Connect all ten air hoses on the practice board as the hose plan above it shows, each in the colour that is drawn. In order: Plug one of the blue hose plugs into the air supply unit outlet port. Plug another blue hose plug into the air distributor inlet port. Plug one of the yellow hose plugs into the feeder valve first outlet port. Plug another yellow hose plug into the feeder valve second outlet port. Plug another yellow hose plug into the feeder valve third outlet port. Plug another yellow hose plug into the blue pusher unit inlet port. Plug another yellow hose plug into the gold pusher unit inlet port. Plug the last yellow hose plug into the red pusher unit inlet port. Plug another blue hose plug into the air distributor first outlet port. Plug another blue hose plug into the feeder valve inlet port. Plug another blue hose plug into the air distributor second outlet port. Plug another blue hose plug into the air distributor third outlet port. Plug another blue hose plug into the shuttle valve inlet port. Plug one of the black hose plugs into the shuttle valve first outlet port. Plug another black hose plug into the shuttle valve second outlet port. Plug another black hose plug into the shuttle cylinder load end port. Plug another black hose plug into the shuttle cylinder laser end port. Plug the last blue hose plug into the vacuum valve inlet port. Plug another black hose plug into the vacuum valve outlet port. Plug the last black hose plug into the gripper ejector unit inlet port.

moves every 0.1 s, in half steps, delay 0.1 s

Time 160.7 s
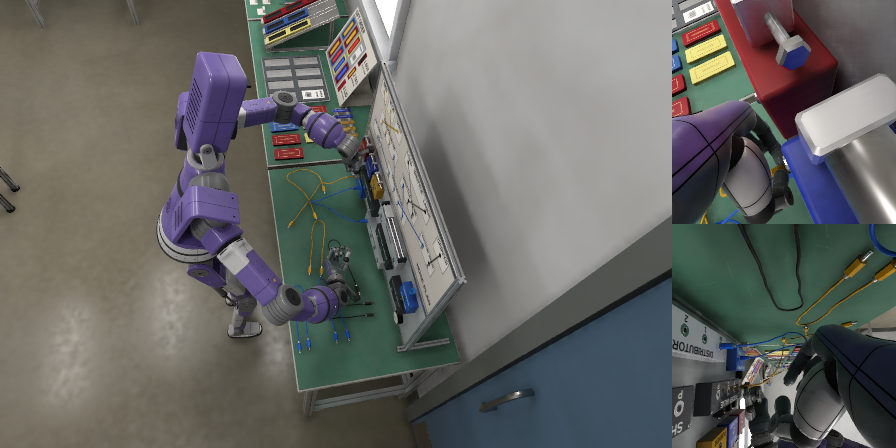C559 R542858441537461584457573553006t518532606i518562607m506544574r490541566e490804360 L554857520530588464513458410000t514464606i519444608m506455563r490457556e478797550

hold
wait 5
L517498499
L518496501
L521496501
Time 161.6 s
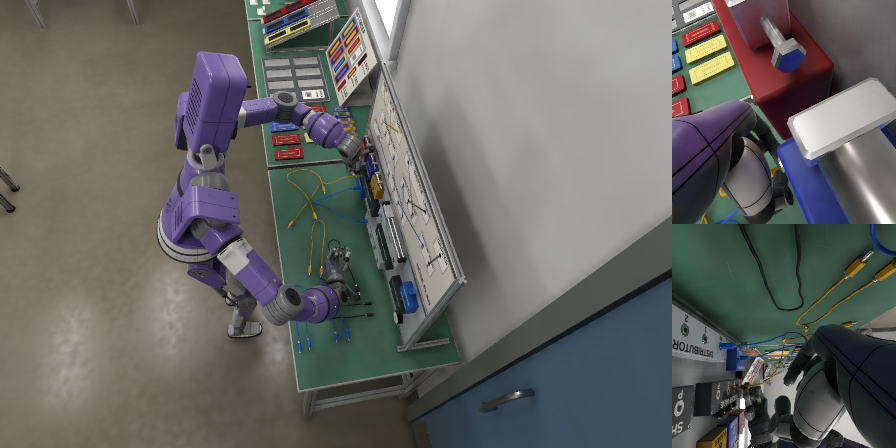C559 R542858441537461584457573553006t518532606i518562607m506544574r490541566e490804360 L555857520530588464513458410000t514464606i519444608m506455563r490457556e478797550

L521496501
hold
hold
hold
hold
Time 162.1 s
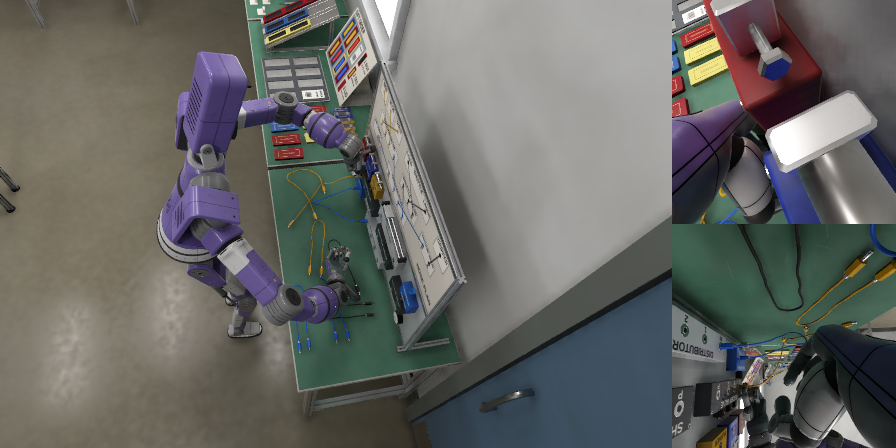C559 R542858441537461584457573553006t518532606i518562607m506544574r490541566e490804360 L556857520530588464513458410000t514464606i519444608m506455563r490457556e479797549

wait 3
L511498500
L510498498
L506498497
L503498497
L500498497
L498498496
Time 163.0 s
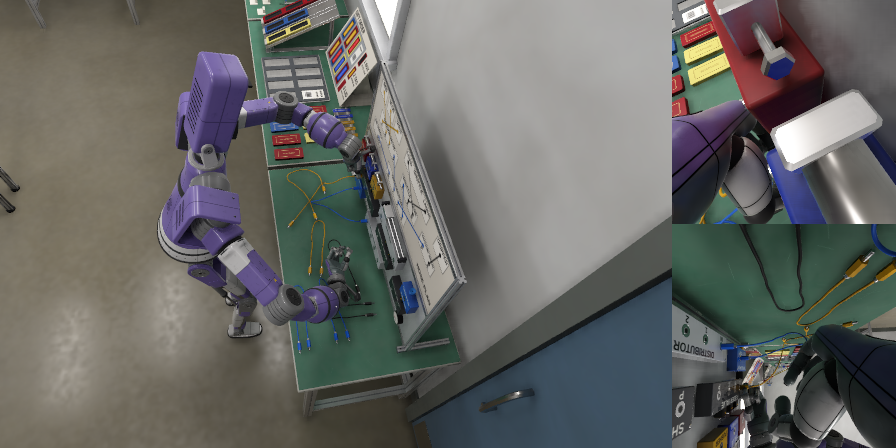C559 R542858441537461584457573553006t518532606i518562607m506544574r490541566e490804360 L556857520531588463513458410000t515464606i519444608m506455563r490457556e478797550

L498498496
hold
hold
L498498496500500500500
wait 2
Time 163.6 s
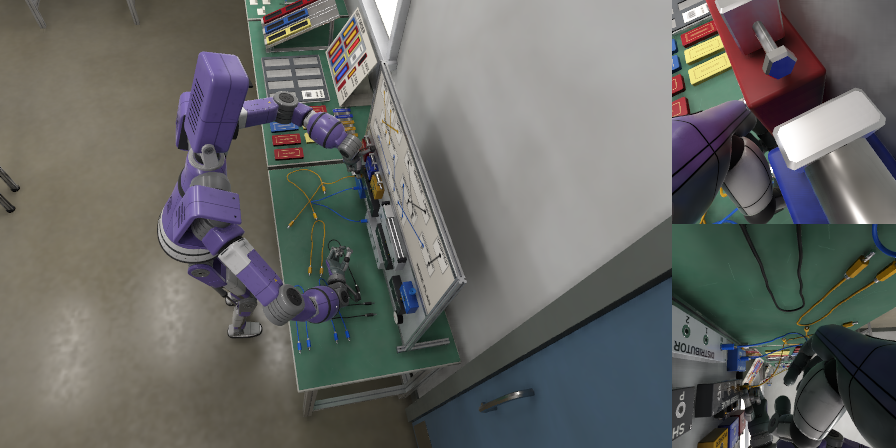C559 R543859441537461584457573553006t518532606i518562607m506544574r490541566e490804360 L556857520531588464513458410000t515464606i519444608m506455563r490457556e478797550

L500498497
L503498497t504482488i504518487
Lt501493497i501507497
Lt500501500i500499500
Lt500502500
Lt500502500i500498500
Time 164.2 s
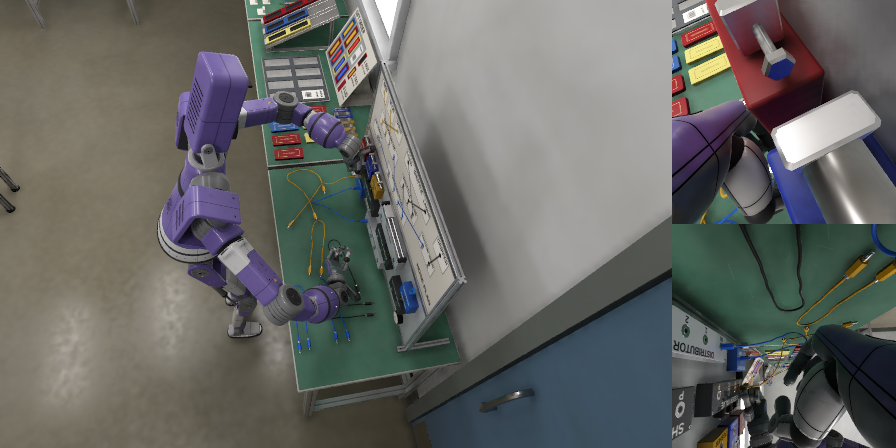C559 R542858441537461584457573553006t518532606i518562607m506544574r490541566e490804360 L556857520531588463513458410000t515464607i519444609m506455563r490457556e478797550

L501500499t500503500i500498500
Lt501506501i500494500m500500502r500501501
Lt502504500i499493499m500501505r500502505
Lm500500506r500503506
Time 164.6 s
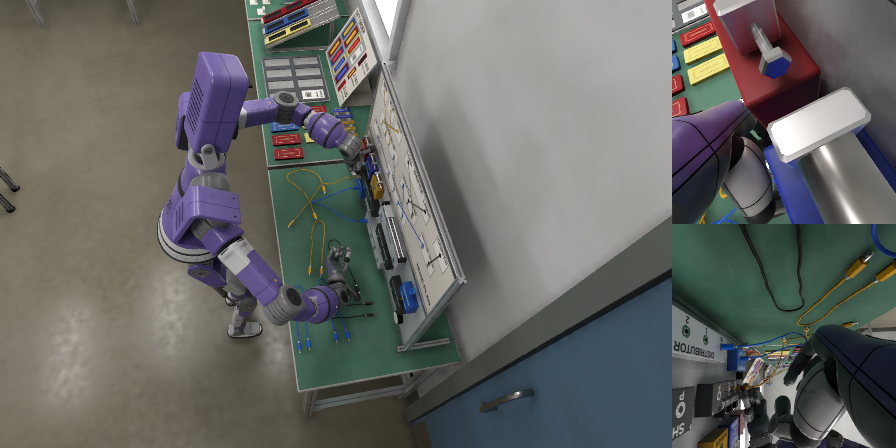C559 R542859441537461584457573553006t518532606i518562607m506544574r490541566e490804360 L556857520531588463513458410007t515469607i519438608m506455565r490457557e479797550

Li499499500m500500506r500502506
Lt501500500m500500505r500501505
Li500501500m500501504
Lm500500502
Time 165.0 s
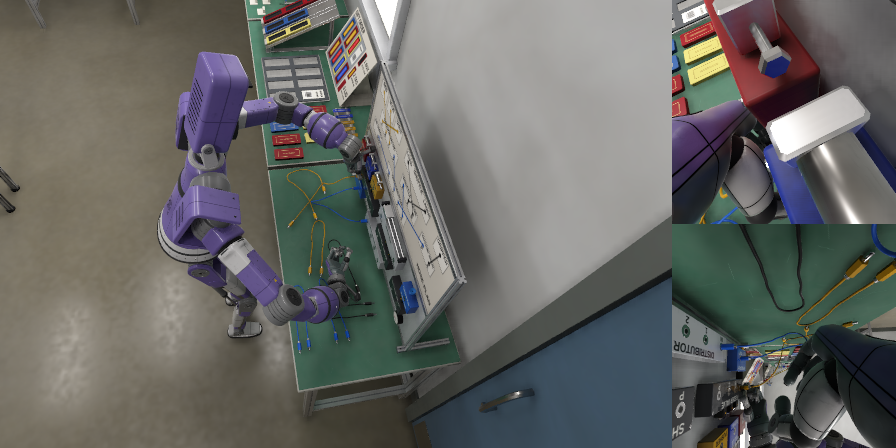C559 R542858441537461584457573553006t518532606i518562607m506544574r490541566e490804360 L556857520531588463513458410009t517470607i517435608m506456571r490460564e479797550

Lm500500502
hold
L497498500
L481496497
L464488492
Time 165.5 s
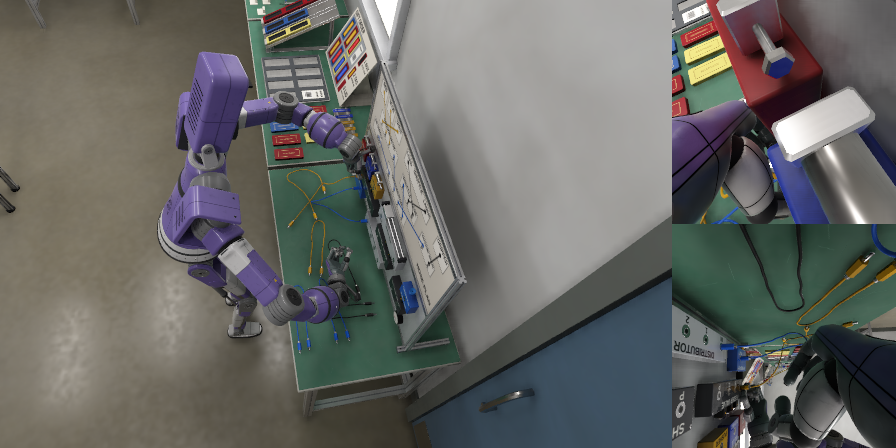C559 R542859441537461584457573553006t518532606i518562607m506544574r490541566e490804360 L554856520531588463513458410009t517470607i518436608m506456574r490460565e478797551

L449472488500502500500
L444460484503506500500
L448468480506514500500
L458484478509522502500e491486516
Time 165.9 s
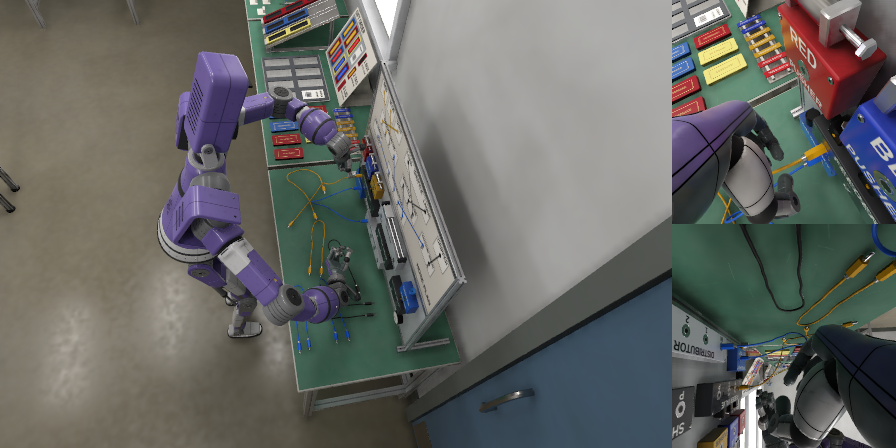C559 R542858441537461584457573553006t518532606i518562607m506544574r490541566e490804360 L544850517530588464509460409009t517470607i518436608m506456574r490460565e474796556

L466496477511526502500
L473502476513530501500
L473506476513532501500
L473506476513532501500
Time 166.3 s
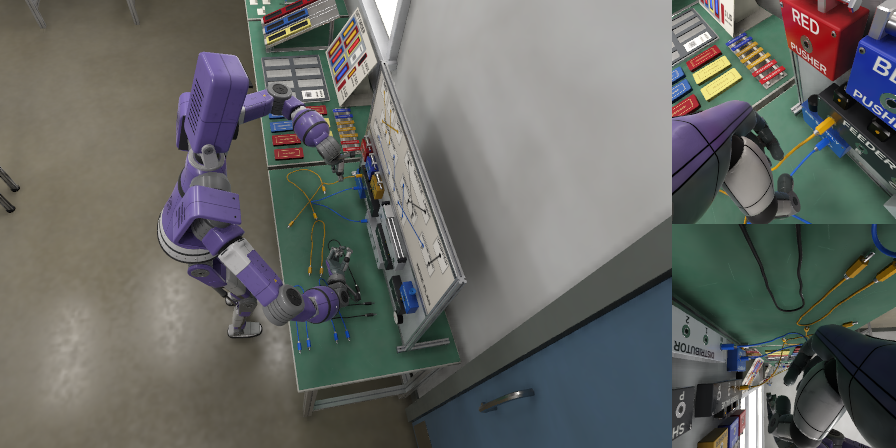C559 R542858441537461584457573553006t518532606i518562607m506544574r490541566e490804360 L536850511521592467487469406009t517470607i518436608m506456574r490460565e472794558

L471506476511530502500
L468506476511530500500
L468508479511530500500
L469508480513530501500e501494501
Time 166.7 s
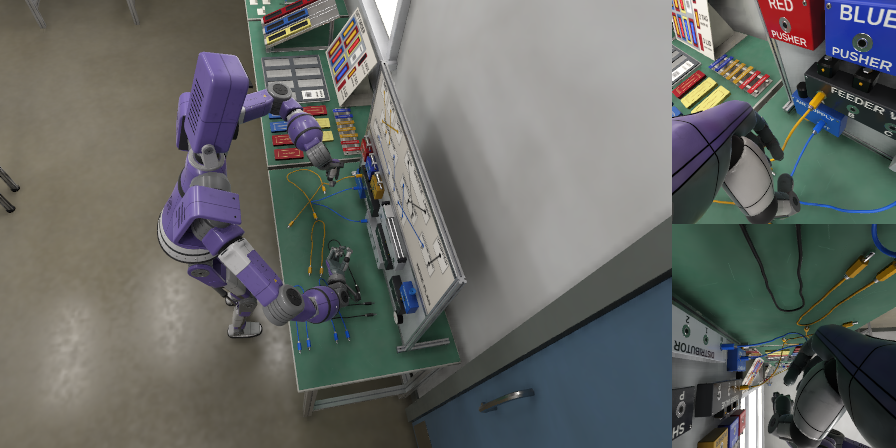C559 R542858441537461584457573553006t518532606i518562607m506544574r490541566e490804360 L530851506515595471468477408009t517470607i518436608m506456574r490460565e472794558

L471506479513530501500
L471506476513532501500
L474514478510532501500
L477520481508530500500
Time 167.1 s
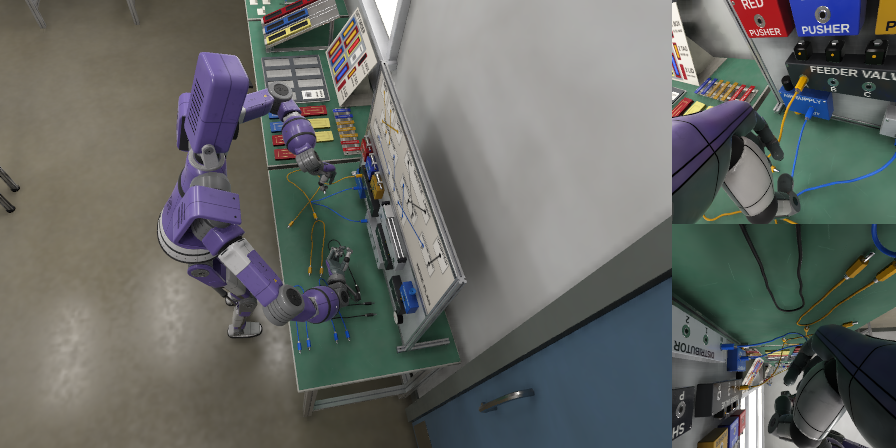C559 R542858441537461584457573553006t518532606i518562607m506544574r490541566e490804360 L522853501508597478445486418009t517470607i518436608m506456574r490460565e472794558

L481528485507530495500
L484534488507534495500
L487536488506534497500e490506507
L488538486504532496500
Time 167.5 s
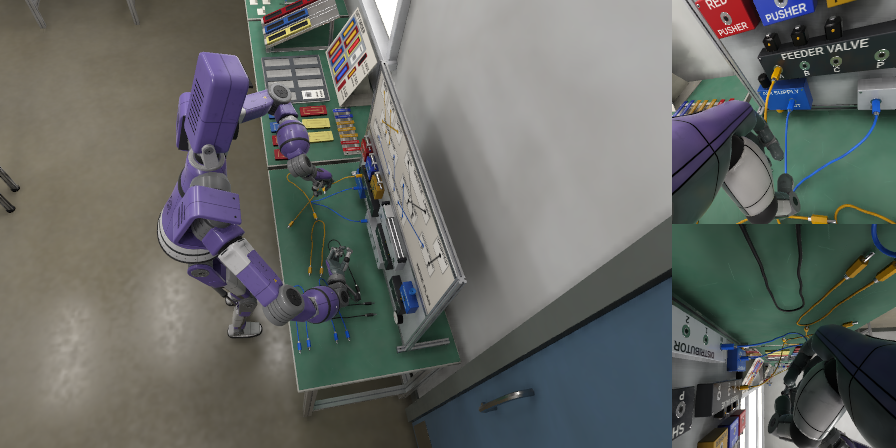C559 R542858441537461584457573553006t518532606i518562607m506544574r490541566e490804360 L519859499505598482428491431009t517470607i518436608m506456574r490460565e471796559

L488538486504532496500
L487538488504532496500
L487540491504532496500
L486540492504532496500e489508506
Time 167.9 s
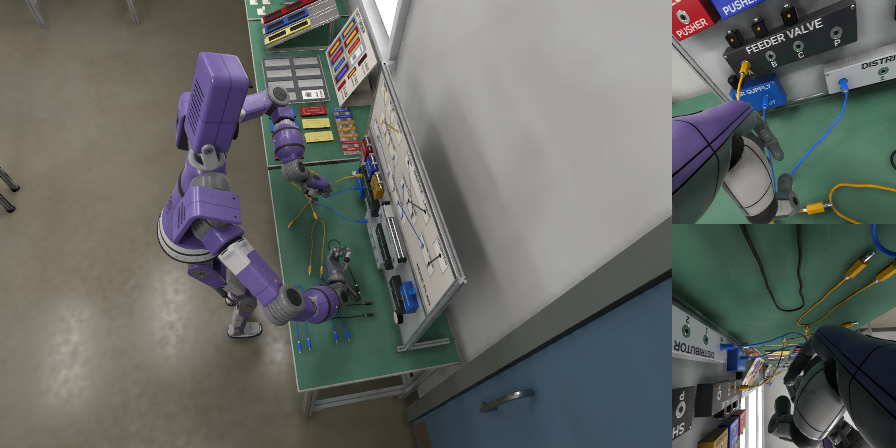C559 R542858441537461584457573553006t518532606i518562607m506544574r490541566e490804360 L516869496504599484412496453009t517470607i518436608m506456574r490460565e468799560

L488540492505530494500
L490546491505526494500
L490564496504516496500
L493576502501504496500t500501500e494538486
